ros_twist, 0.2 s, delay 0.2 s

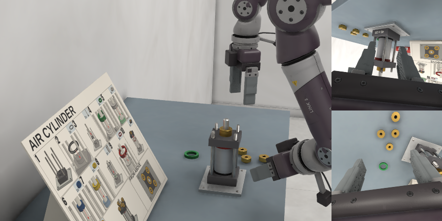R 484 -159 180, 0 0 -100, -59 81 0, 86. L 367 72 88, 66 -48 -57, 59 81 0, 42. Base. Camera 173 1162 633, 34 -87 -35, -93 -37 1

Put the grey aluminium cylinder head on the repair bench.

right_twist: {linear: {x: 0.000, y: 0.221, z: 0.049}, angular: {x: -0.01, y: 0.00, z: -0.49}}
right_gripper: {position: 0.086}
left_twist: {linear: {x: 0.000, y: 0.000, z: 0.000}, angular: {x: 0.00, y: 0.00, z: 0.00}}
left_gripper: {position: 0.042}
cmd_vel: {linear: {x: 0.000, y: 0.000}, angular: {z: 0.00}}
